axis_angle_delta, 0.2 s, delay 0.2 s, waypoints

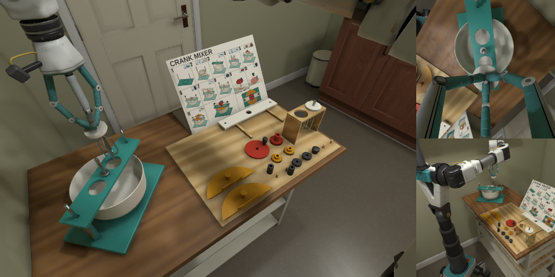R 665 -94 284, 0 3 -100, 92 -38 -1, 3, tips 0 -7 199, 6 4 199, -8 5 199. Base. Camera 216 132 616, 35 -62 -70, -89 -45 -5

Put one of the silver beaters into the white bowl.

position: 0.0 0.0 0.2; rotation: 0.99 0.15 0.00 6.8; gripper: 1.1; thumb: 0.0 1.5 -0.6; index: -2.0 -1.1 -0.9; middle: 1.9 -1.2 -0.9
base: 0.0 0.0 0.0
